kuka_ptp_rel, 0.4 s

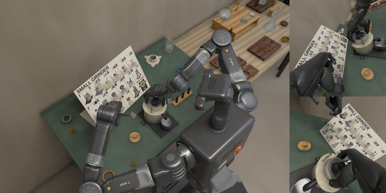R joints 115 29 -104 128 -117 63 -103, 389 2 934, 0 0 -100, 84 54 0, 71, tips 15 2 124, 24 88 125, 6 89 125, -10 43 56, -22 42 51. L joints 76 68 -47 124 91 -78 10, 409 223 1002, 0 0 -100, -71 71 0, 30, tips 16 -16 107, 16 -78 108, 6 -44 74, -10 -40 66, -21 -39 60. Torso joints 230. Base. Camera -160 529 2078, 44 -37 -82, -65 -76 -1

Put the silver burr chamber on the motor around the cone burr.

R: PTP_REL {A1 4.62, A2 0.85, A3 3.96, A4 -1.23, A5 8.58, A6 1.32, A7 -4.08}
R: GRIP(82.0)
R: SET_thumb({thumb_x -0.1, thumb_y -7.1, thumb_z -0.2})
R: SET_index({index_x 0.2, index_y 7.2, index_z 0.0})
R: SET_middle({middle_x 0.0, middle_y 7.9, middle_z 0.2})
R: SET_ring({ring_x 0.2, ring_y -0.8, ring_z 1.1})
L: PTP_REL {A1 -0.02, A2 0.05, A3 0.01, A4 0.01, A5 0.02, A6 0.03, A7 -0.03}
L: GRIP(30.4)
